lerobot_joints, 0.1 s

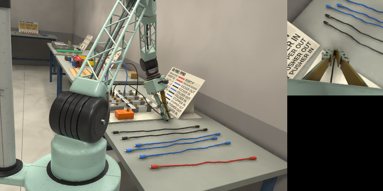R joints 15 40 110 -45 42 151, 680 -346 37, -15 -45 -88, -79 59 -16, 13. Torso joints 19. Base. Camera -617 -176 534, 96 -1 -29, 3 -99 13
{"j1.pos": 15.5, "j2.pos": 39.8, "j3.pos": 109.6, "j4.pos": -45.1, "j5.pos": 41.9, "j6.pos": 150.7, "grip.pos": 8, "t1.pos": 18.9, "forward.pos": 0.0, "left.pos": 0.0, "turn_left.pos": 0.0}

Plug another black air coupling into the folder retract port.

{"j1.pos": 15.3, "j2.pos": 38.6, "j3.pos": 109.4, "j4.pos": -43.6, "j5.pos": 42.8, "j6.pos": 149.1, "grip.pos": 0, "t1.pos": 18.9, "forward.pos": 0.1, "left.pos": 0.0, "turn_left.pos": 0.0}
